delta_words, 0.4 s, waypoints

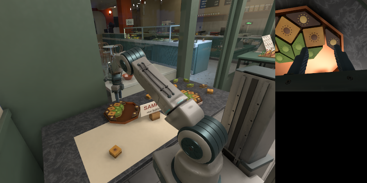R -166 478 869, 0 100 0, 23 0 97, 49. Base. Camera 1415, -3 44 90, 100 6 0

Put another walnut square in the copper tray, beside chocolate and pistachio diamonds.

R right 129 up 14 away 67 cw 19 open 7 B500500500
